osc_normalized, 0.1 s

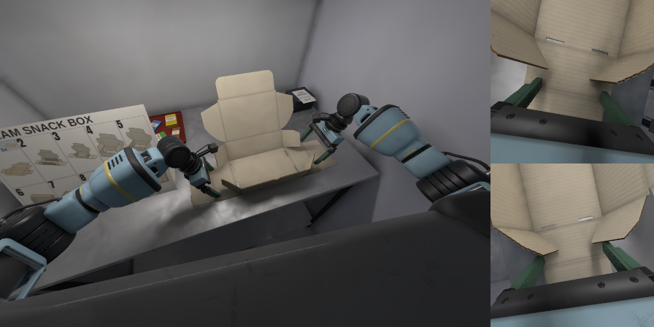R 552 -353 52, 2 38 -92, 99 12 7, 110. L 500 42 18, 4 -37 -93, -99 -12 0, 110. Base. Head -11 53. Camera 169 -14 544, 59 -12 -80, -19 -98 0

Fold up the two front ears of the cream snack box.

[-0.006, 0.061, -0.003, 0.014, -0.084, 0.001, -0.69, 0.001, -0.001, -0.006, 0.000, 0.000, 0.000, -1.00, 0.000, 0.000, 0.000, 0.000, 0.000]
